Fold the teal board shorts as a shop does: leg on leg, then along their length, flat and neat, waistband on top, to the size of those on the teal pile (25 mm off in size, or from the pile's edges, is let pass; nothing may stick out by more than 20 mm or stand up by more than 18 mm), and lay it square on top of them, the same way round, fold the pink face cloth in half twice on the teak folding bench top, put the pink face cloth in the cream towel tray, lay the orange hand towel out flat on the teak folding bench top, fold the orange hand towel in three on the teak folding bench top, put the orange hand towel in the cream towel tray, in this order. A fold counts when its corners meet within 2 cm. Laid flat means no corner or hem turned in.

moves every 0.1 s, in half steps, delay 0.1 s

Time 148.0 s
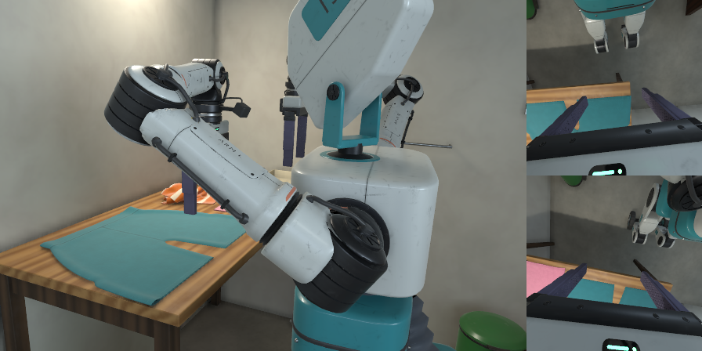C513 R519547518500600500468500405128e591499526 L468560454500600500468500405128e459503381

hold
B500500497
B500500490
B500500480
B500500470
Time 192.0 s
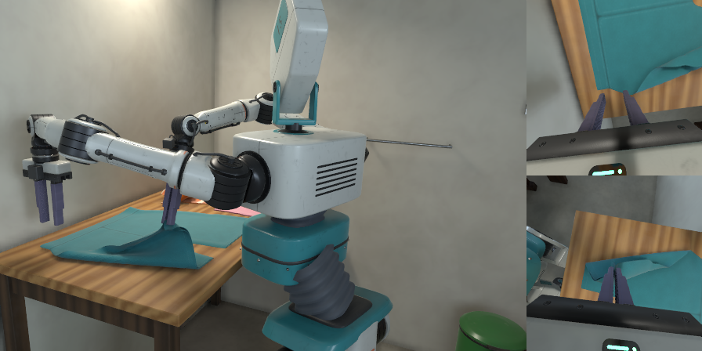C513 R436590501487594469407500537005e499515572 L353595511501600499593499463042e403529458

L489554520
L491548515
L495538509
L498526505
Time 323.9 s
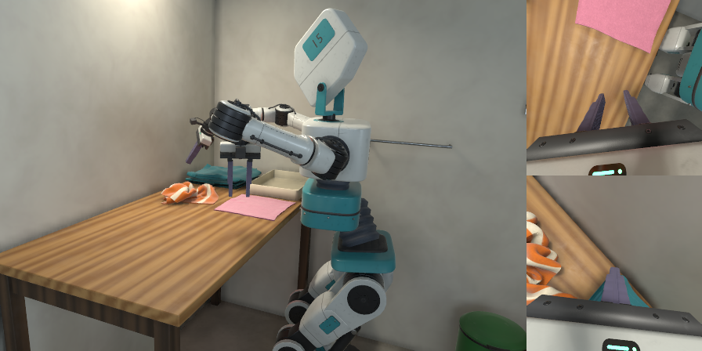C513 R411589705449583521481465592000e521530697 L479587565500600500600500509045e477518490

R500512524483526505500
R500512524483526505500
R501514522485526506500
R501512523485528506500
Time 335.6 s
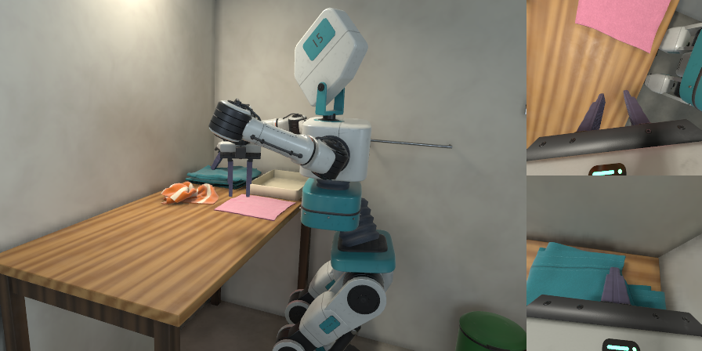C513 R435606751452583529541493591000e538541709 L480587565500600500600500509045e477518490

hold
R500510500499500498500
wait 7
R500506500
R500484500
R503460497
R513458479494498496500
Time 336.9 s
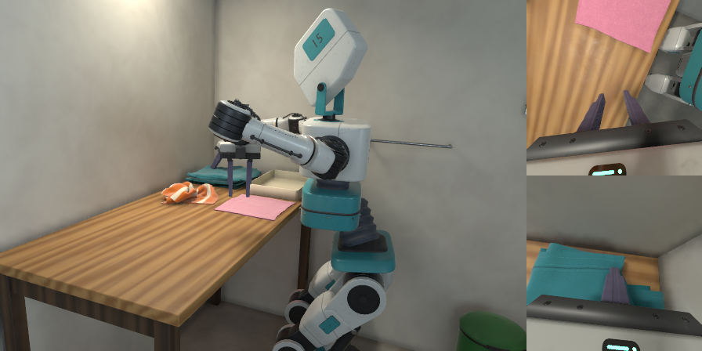C513 R435604751453584528541493591000e538541709 L479587565500600500600500509045e477518490

R522472460489494494500
R526482454486494493500
R524488455486494493500
R514514472
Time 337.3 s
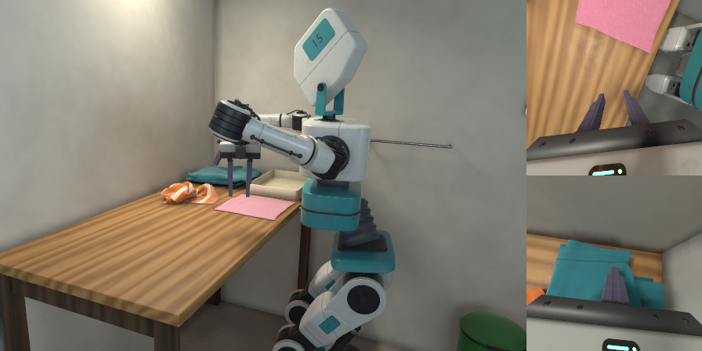C513 R439598743456587520538498593000e542538710 L479587565500600500600500509045e477518490

R505542491e501506502
R502548499
R500534500
R500522500
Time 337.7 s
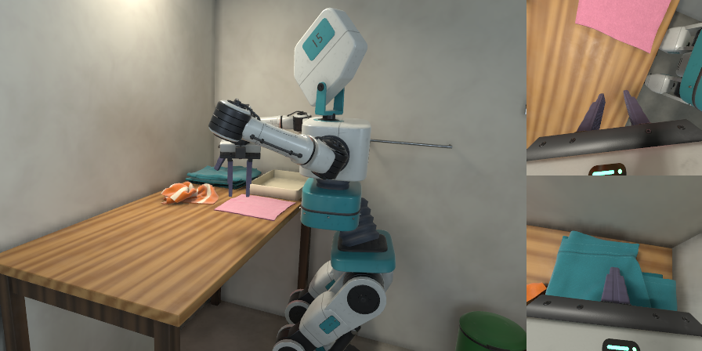C513 R441605740456588517537500593000e543539711 L479587565500600500600500509045e477518490

R500514500
hold
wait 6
R500508500
R500486500
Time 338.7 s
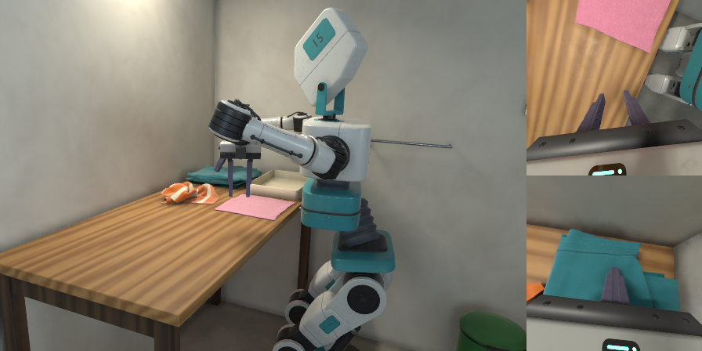C513 R441606740456588518537500593000e543539711 L480587565500600500600500509045e477518490

R495466498
R475462483501500502500
R453474466502500505500
R443482459503500507500
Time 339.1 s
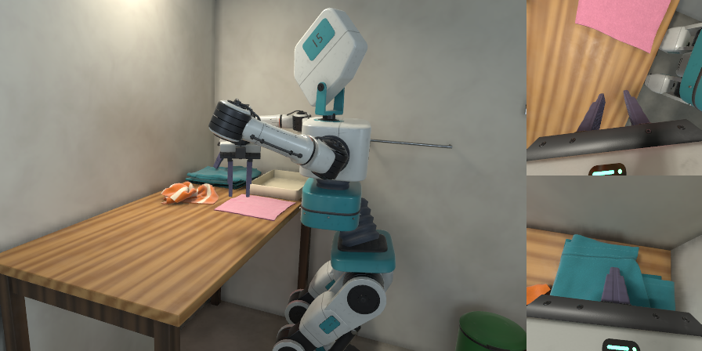C513 R438601739456588517537500593000e541538710 L480587565500600500600500509045e477518490

R442484458503500507500
R442482458503500507500
R443484459503500507500
R443492464
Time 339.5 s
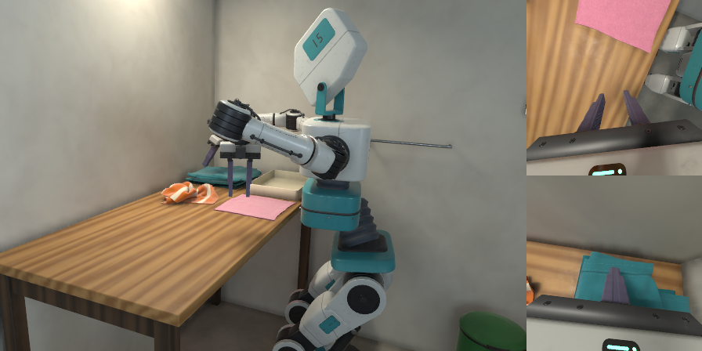C513 R426597729451585519537500593000e533536706 L479587565500600500600500509045e477518490

R441500469
R439504470
R445508474
R467528484
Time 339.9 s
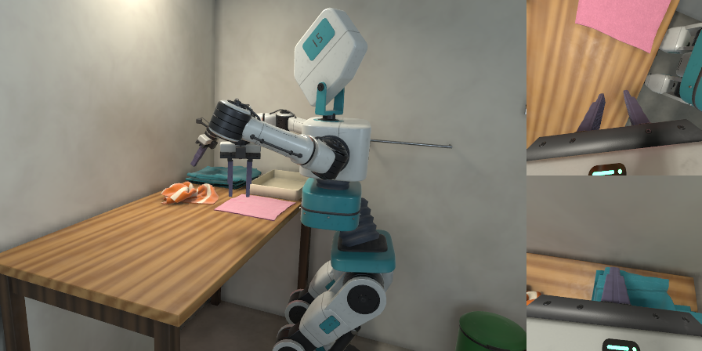C513 R412596722450584520537500593000e520537698 L479587565500600500600500509045e477518490

R489546496
R501550502
R500542500
R500526500
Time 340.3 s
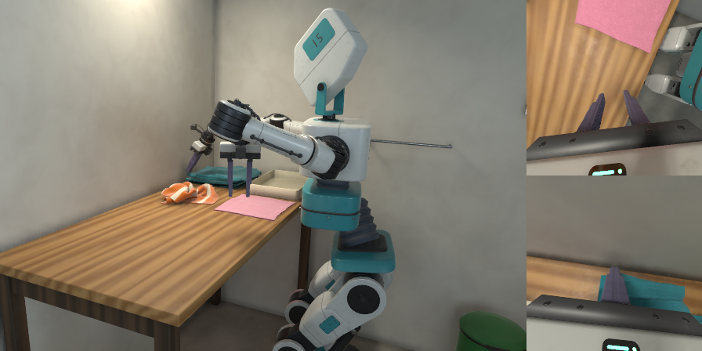C513 R408605720450584520537500593000e516541694 L479587565500600500600500509045e477518490

R500514500
R505514498
R509512496
R513512494
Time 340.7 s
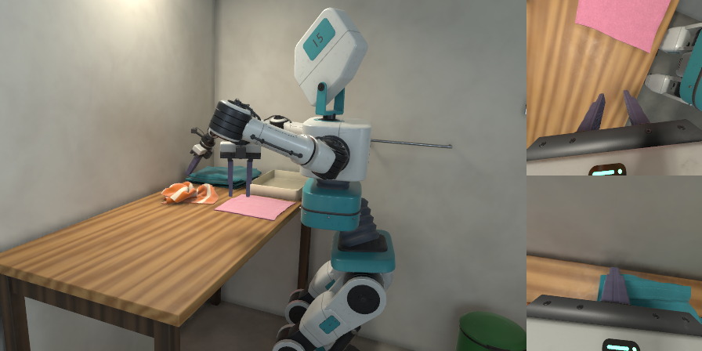C513 R408607720449583520537500593000e516543695 L480587565500600500600500509045e477518490

R515512494
R515512495
R516514497
Re503494503
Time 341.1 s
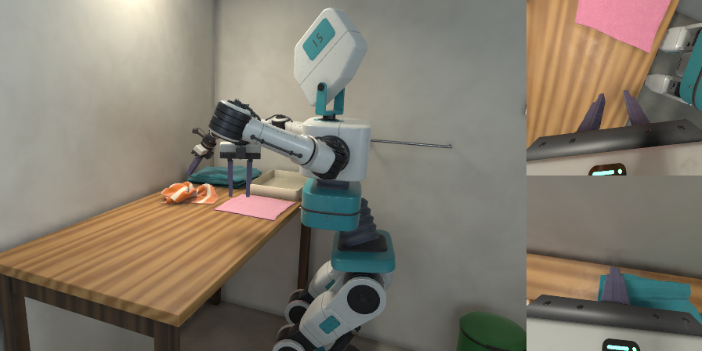C513 R409607719448583520537500593000e518542697 L480587565500600500600500509045e477518490

hold
hold
hold
hold
hold
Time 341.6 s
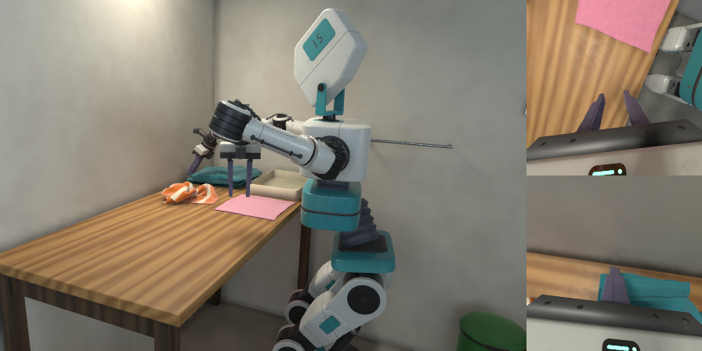C513 R410607719448583520537500593000e519541697 L480587565500600500600500509045e477518490

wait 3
R507510501
R507484501
R511458500
R522450490497500493500
R539462479494500485500
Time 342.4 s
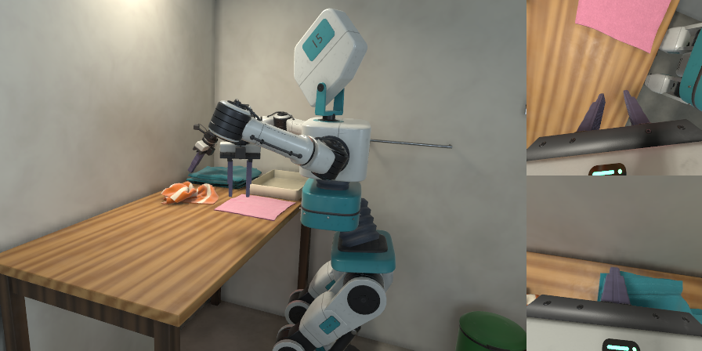C513 R412601718450584520537500593000e520539698 L479587565500600500600500509045e477518490

R545470474492500482500
R543474475493500484500
R526484484495500489500
R509494496
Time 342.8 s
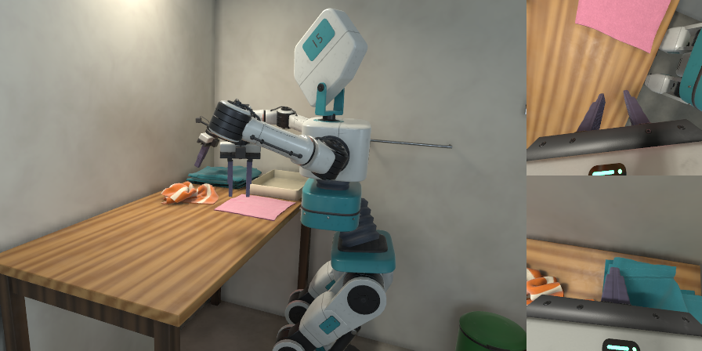C513 R421595713460590516537500593000e523533699 L479587565500600500600500509045e477518490

hold
hold
R503498497502498499500
R506494493504494498500
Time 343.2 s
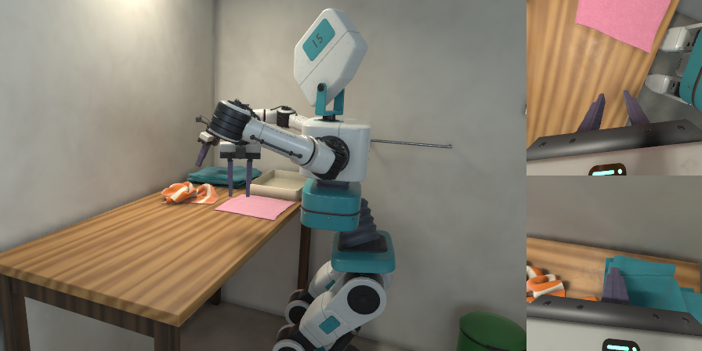C513 R422594713461591515537500593000e523533699 L479587565500600500600500509045e477518490

R513486490503490497500
R520480485504484494510
R525476476506478493508
R529472472507474491509
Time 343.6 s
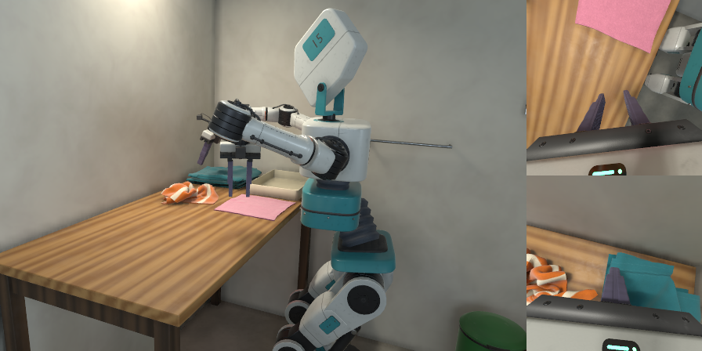C513 R425591710463592514527496596000e525531700 L479587565500600500600500509045e477518490

R531470471507474491500
R531472467507472491506
R533474466506472489500
R533476466506472489503
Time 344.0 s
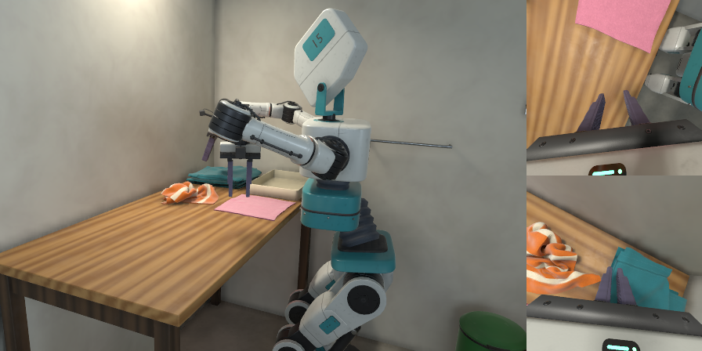C513 R432584703466593512506489599011e529528702 L479587565500600500600500509045e477518490

R532478464507472491500
R532480464507472491503
R534484463508472488500
R533488461508472488503
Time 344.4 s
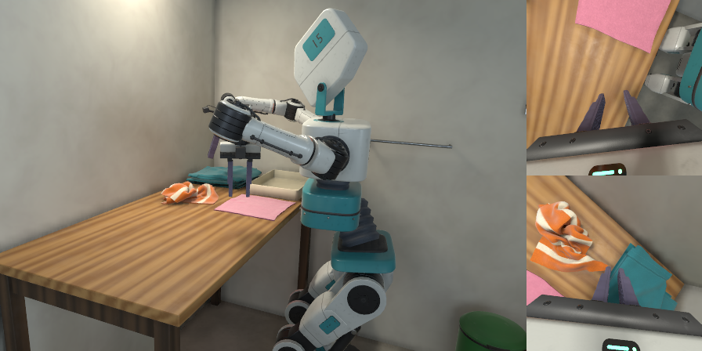C513 R439580695471595510483484597017e532525703 L479587565500600500600500509045e477518490

R533494461507472491500e509486500
R533496461505472491500
R533498460502472490500
R532500458502470490505
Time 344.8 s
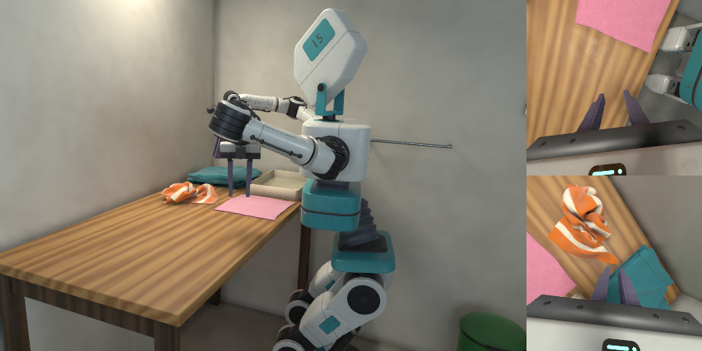C513 R447578686475596509461481590020e534522703 L479587565500600500600500509045e477518490

R533502455501470493500
R534502453501470493500
R532502453500470491500
R531502451500472491505
